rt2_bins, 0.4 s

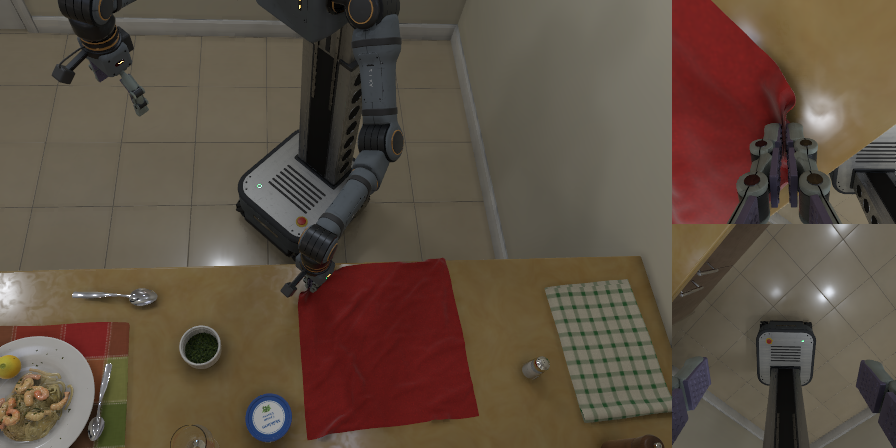R 607 27 405, 0 0 -100, 0 -100 0, 106. L 524 475 27, 1 0 -100, 3 -100 0, 3. Camera 918 759 1295, -39 -24 -89, -66 75 8

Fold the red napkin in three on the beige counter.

0 128 128 128 128 128 128 0 132 148 146 139 120 89 244
